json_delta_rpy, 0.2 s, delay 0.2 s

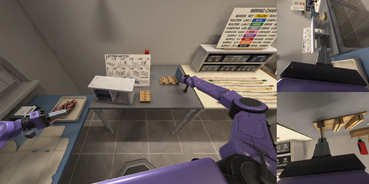R 723 -530 91, 81 -14 -57, 17 98 0, 3. L 473 369 179, 48 -82 -31, -15 27 -95, 0. Base. Head -10 48. Camera 128 -14 662, 66 -12 -74, -17 -98 0

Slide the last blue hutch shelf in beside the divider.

{"right": {"position": {"x": -15.4, "y": 4.7, "z": 16.4}, "rotation": {"roll": 1.8, "pitch": -0.3, "yaw": 0.0}, "grip": 0.00}}
